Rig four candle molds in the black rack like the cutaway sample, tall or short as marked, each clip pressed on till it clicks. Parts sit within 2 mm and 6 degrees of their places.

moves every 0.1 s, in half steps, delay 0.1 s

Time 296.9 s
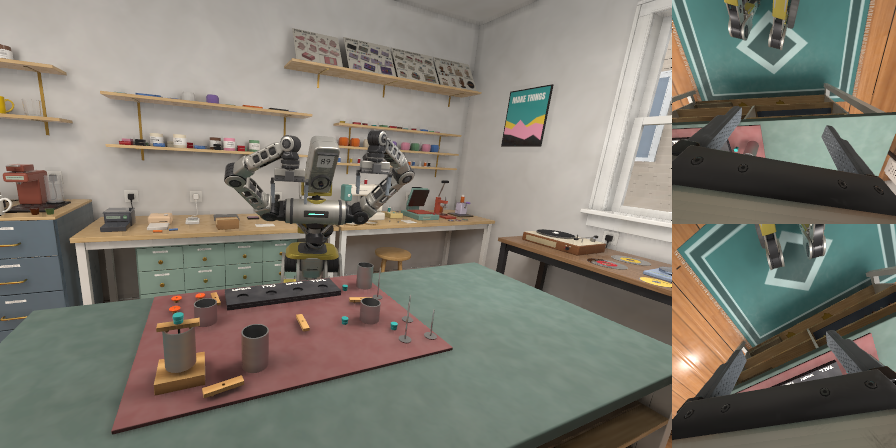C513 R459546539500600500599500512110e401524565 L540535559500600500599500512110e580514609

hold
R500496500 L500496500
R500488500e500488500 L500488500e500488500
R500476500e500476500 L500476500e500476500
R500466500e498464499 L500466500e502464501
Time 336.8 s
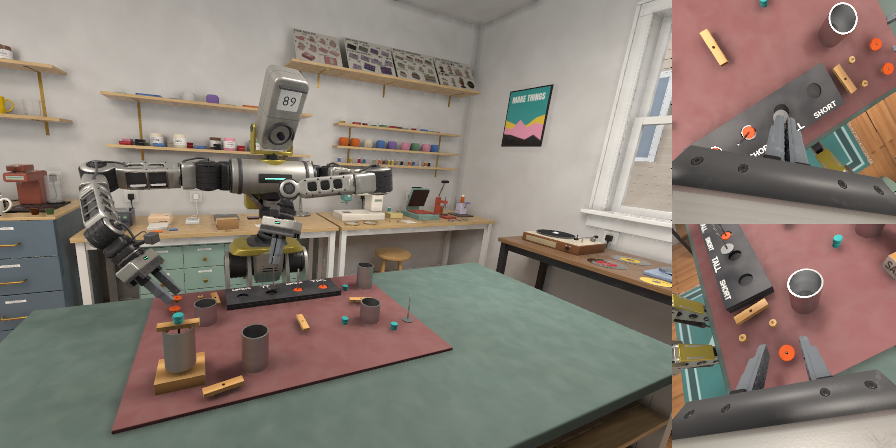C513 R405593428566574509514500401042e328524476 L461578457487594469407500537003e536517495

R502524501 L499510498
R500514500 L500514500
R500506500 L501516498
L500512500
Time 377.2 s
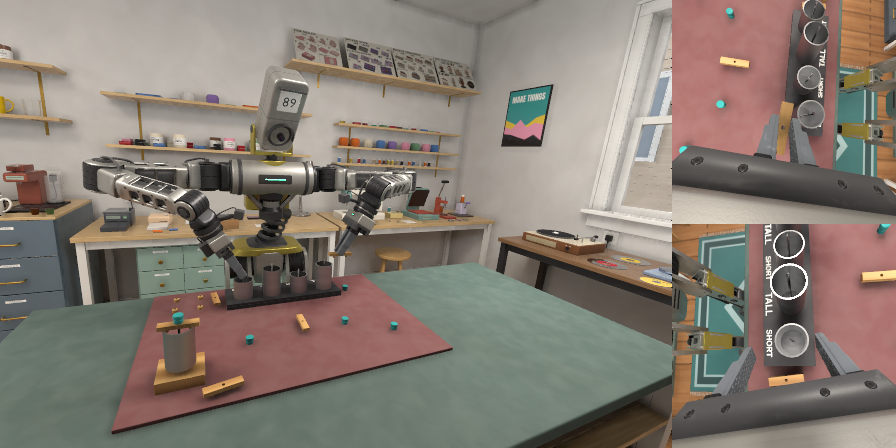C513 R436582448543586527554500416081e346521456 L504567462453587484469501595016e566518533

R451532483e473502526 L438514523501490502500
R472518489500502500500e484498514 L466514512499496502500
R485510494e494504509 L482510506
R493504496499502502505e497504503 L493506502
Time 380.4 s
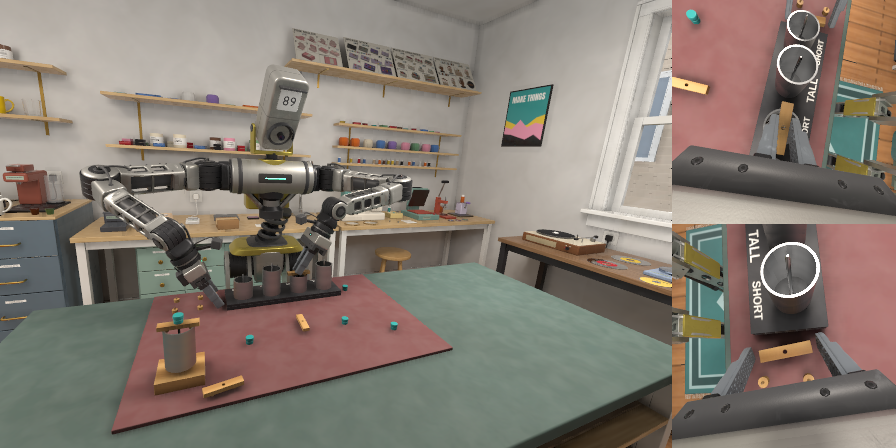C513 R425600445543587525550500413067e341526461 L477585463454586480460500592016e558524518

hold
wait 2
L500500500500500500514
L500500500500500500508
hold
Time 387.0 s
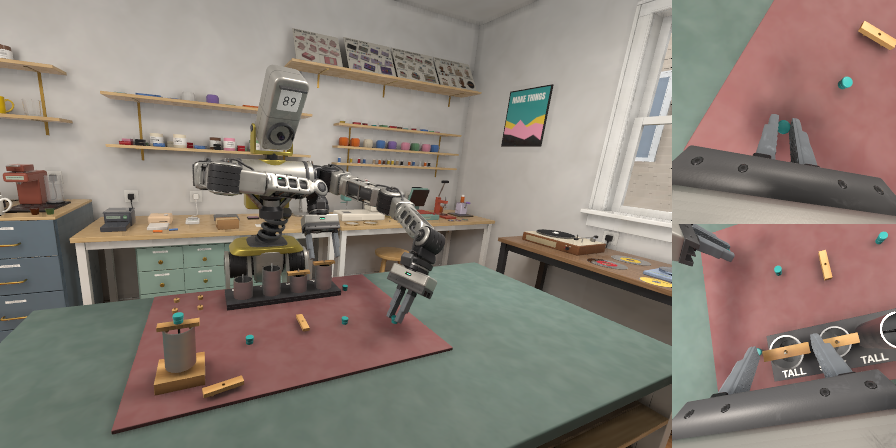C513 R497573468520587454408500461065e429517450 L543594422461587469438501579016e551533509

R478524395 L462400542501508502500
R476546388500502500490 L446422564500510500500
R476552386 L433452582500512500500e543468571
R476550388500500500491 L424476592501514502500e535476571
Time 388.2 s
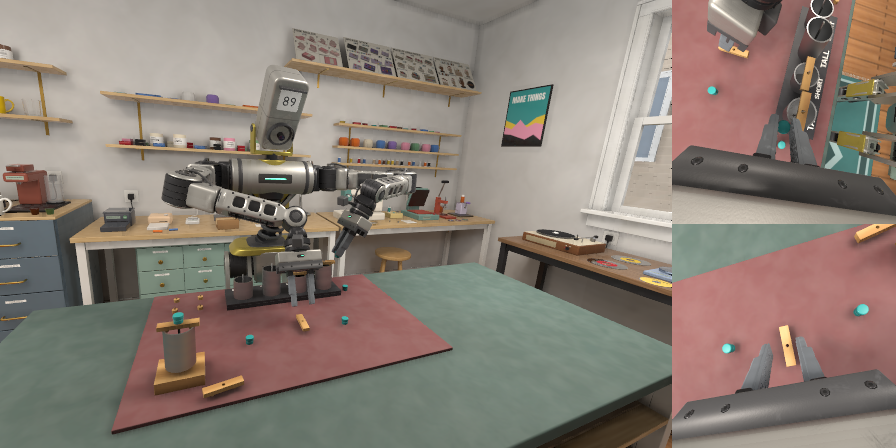C513 R487589420519587454407500463033e407525441 L505571468455587479458500591016e568520541

L485500517
R500500500500500500496
L498500501
hold
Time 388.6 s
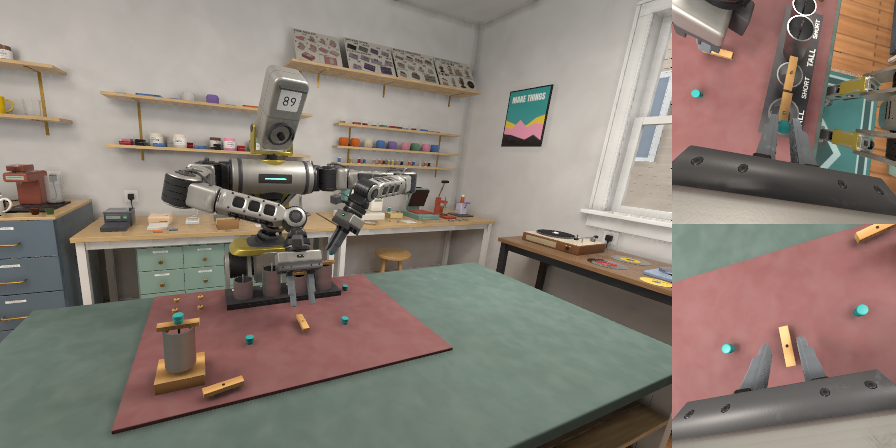C513 R487589420519587454407500463032e406525441 L501571473454587480461500592016e568520542

hold
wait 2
L487506495
L474510489
L473510491
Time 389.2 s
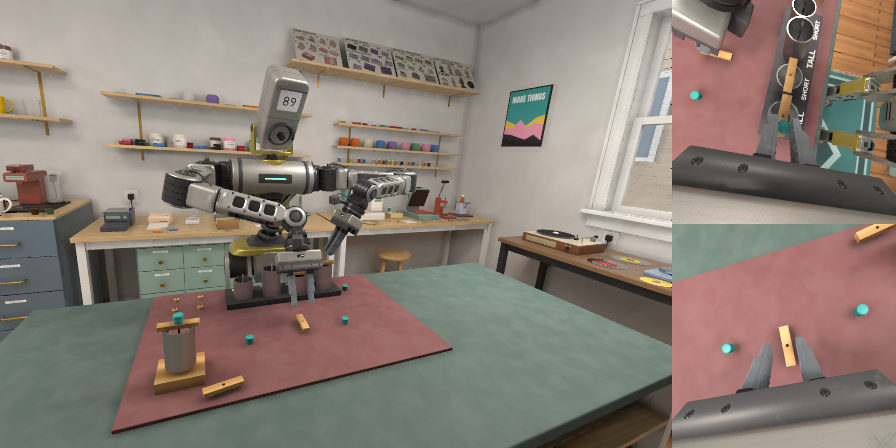C513 R487589421519587454407500463032e406525441 L499571472454587480461500592016e568520541

L483508494
L492510498
L498514499
L500516500
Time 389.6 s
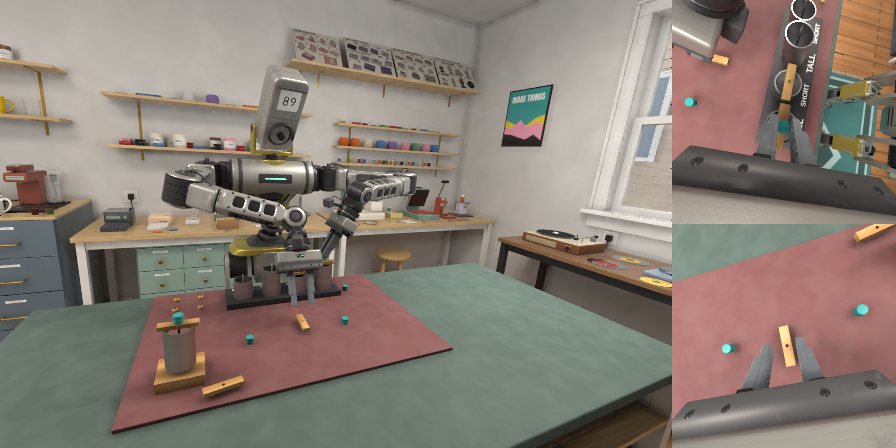C513 R487589420519587454407500463032e406525441 L496574471454587480461500592016e567521537

L500514500
L500512500
L500512500
hold
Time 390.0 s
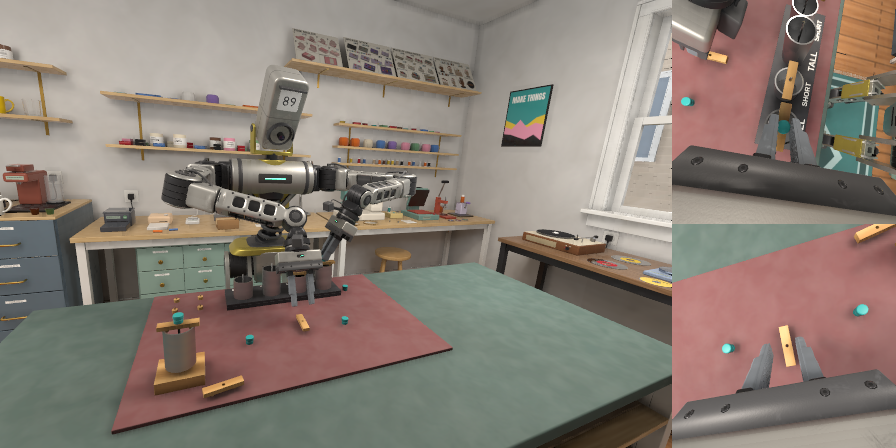C513 R487589421519587454407500463032e406525441 L496576471454586480461501592016e567522537

R501506498
R502524494 L499506502
R503542490 L499502502
R503544490 L499498502
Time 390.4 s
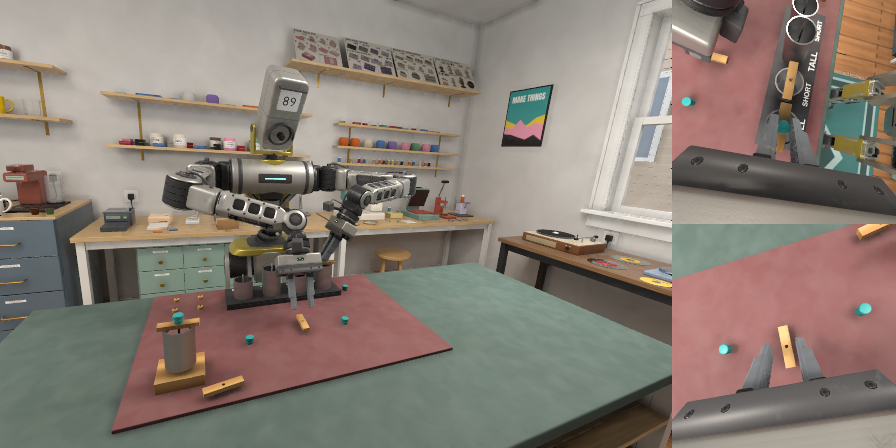C513 R487592420519587454407500463032e407526441 L496576471454586479461501592016e567522537

R502536494 L499496502
R501524496 L499498502
R500514500 L500502500
R500506500 L500504500
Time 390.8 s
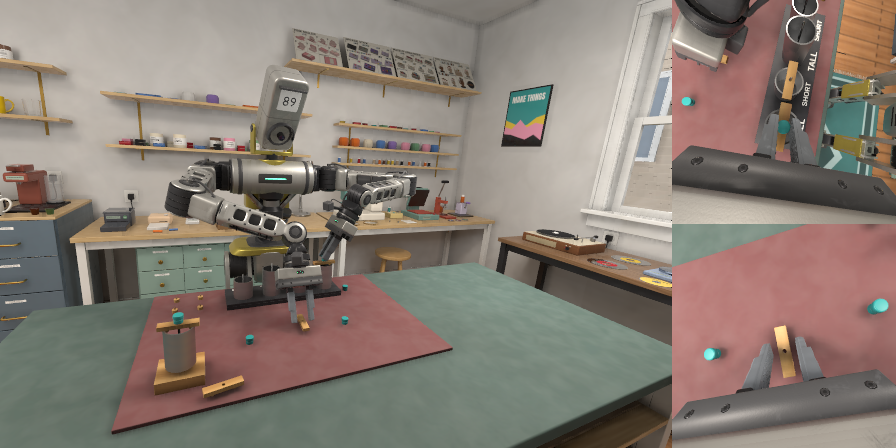C513 R487599419519587454407500463032e408531442 L496575471454587480461501592016e567522537

hold
hold
R500500500500500500478
hold
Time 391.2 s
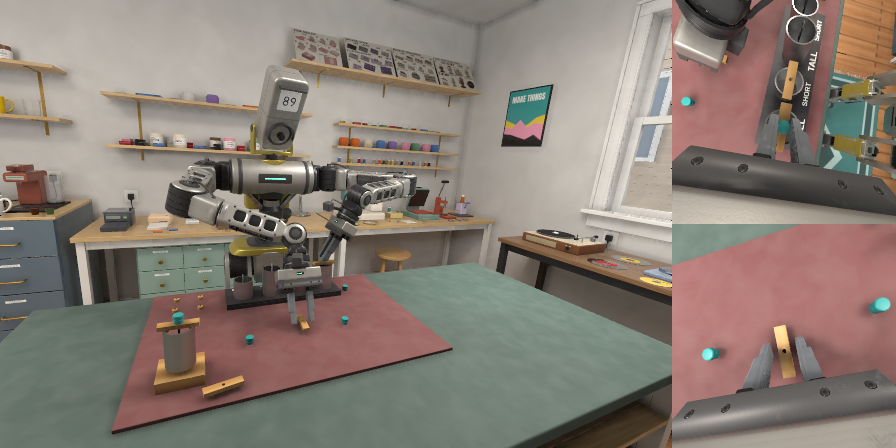C513 R487600419519587454407500463032e408531442 L496576471454587480461501592016e567522537

hold
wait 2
R501500498500500500494
hold
R500500500
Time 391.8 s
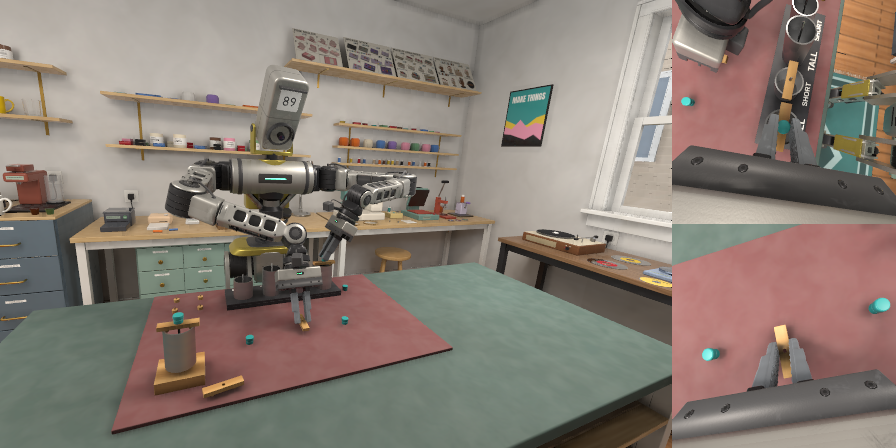C513 R487599418519587454407500463015e408531442 L496576471454587480461501592016e567522537

hold
L499502502502500501515
L499502502502500501513
hold
hold
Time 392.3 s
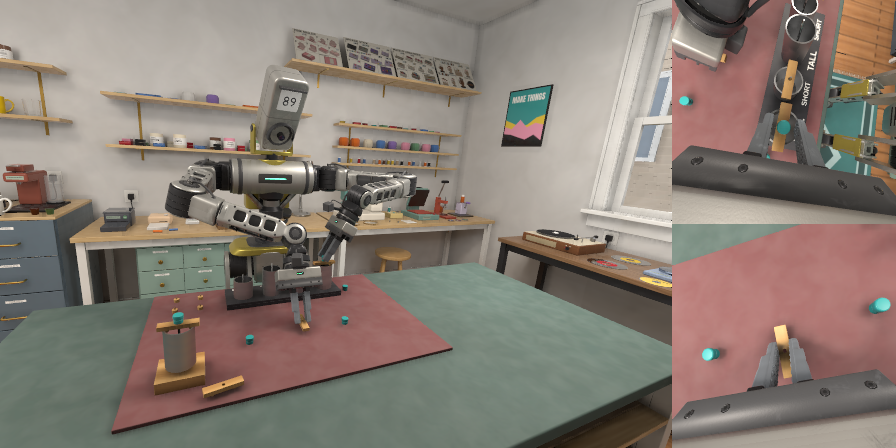C513 R487600419519587454407500463015e408531442 L496576471454587481461500592029e567522537

R500496500 L501496498
R500480500e498498499 L501478498e499484502
R498458499e493474496 L505456497498498499500
R491428504500494500500e479452492 L531442485498490499500
R483408508500484500500e461442490 L563440473500480500500
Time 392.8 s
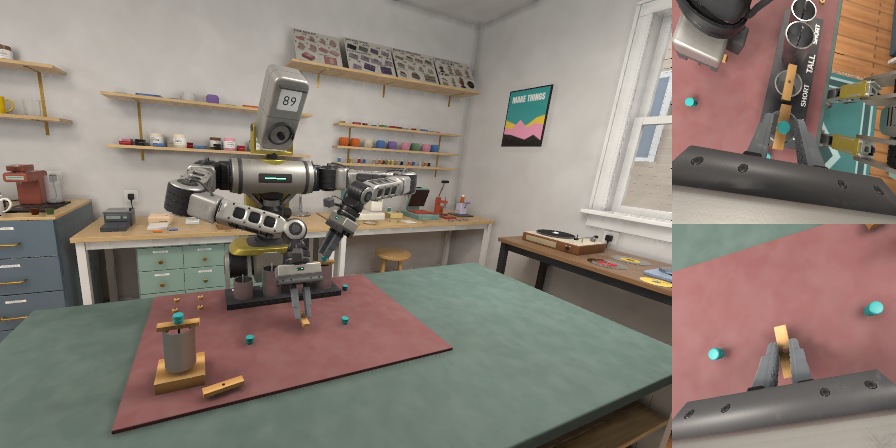C513 R487595418519587454407500463015e407529442 L496571470454587480460500592029e567519537

R462408517500466500500 L592460458500472500500
R442424526499448502500 L608486450502466501500
R427450533499436502500 L616498445500464500500
R422478537502432501500 L617502446500462500504
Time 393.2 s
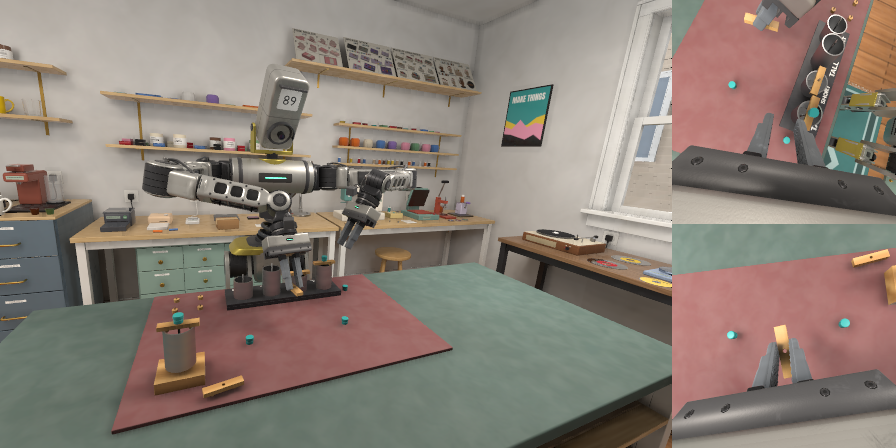C513 R480577422529586459419500442015e393518440 L514563462458587472444500583029e568517543

R418494538502430501500 L619502446500462500500
R418500538502428501500 L617500446501462498500
R417502540500428500500 L617500446501462498500
R415502540500428500500 L617502446499462498500
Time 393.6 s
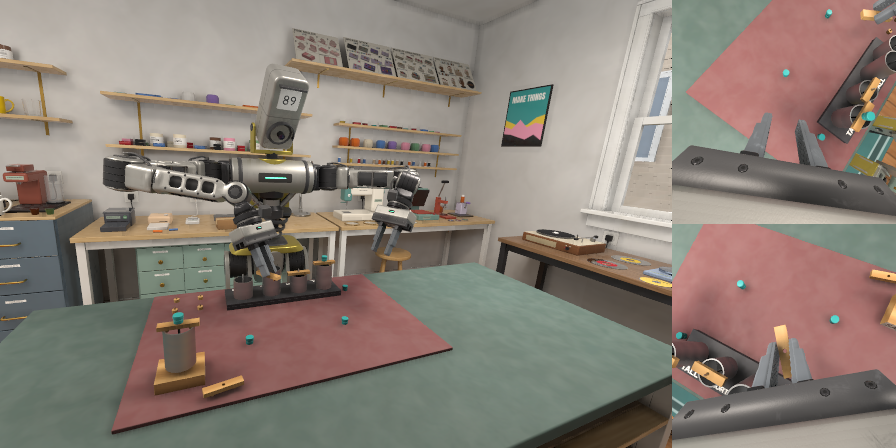C513 R463574430545587478457500410015e366517445 L539563451467587462423499564033e568518543

R413502539502428501500 L619502446498462499500
R413504539502428501500 L617500448498464499503e489496462
R420508537502434501500 L612500451501466498500e485494455
R429510533502444501500 L601500454501468498496e481494445
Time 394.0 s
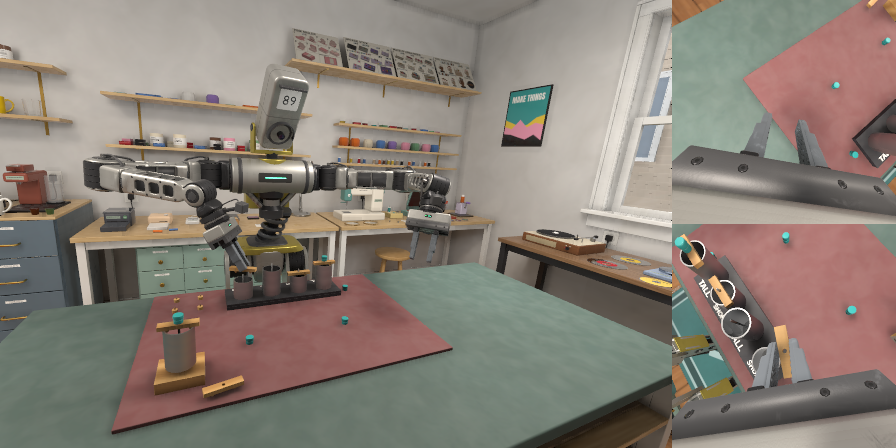C513 R445574438550587503507499400015e347520455 L564563440478586454409499541037e567518537

R449512522502460501500e475504524 L575500466501476498500
R468516512502474501500e487502511 L549500478499484498500
R486512507e495498505 L526500486499490498500
R495512503499496502500 L513502491
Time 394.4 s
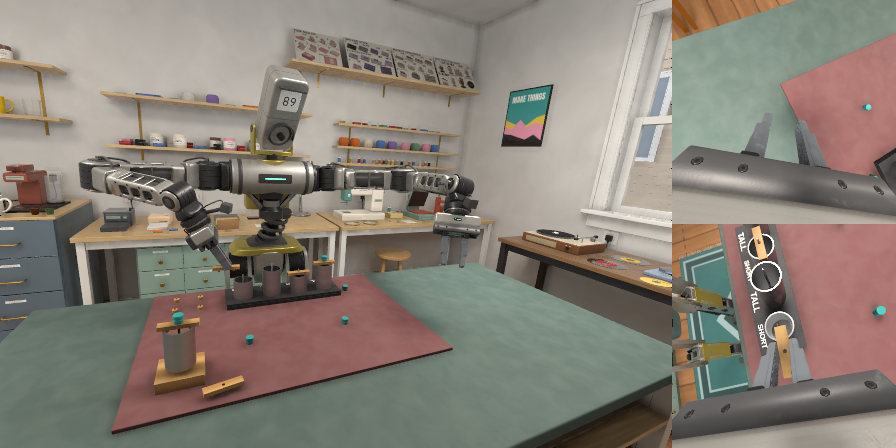C513 R433576443547586519538500407015e341521460 L581563433487587452403499524033e563517528

L505500495500498500500
R500504500500500500500
hold
R498500499
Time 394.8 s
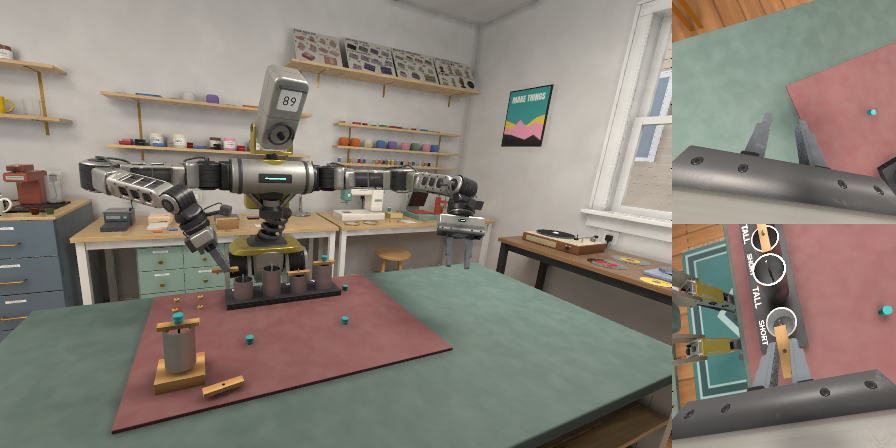C513 R433578444546587520539500408015e341521460 L583563432489587451402499522033e563517526

R502500501
R518500509
R537500518
R548502521
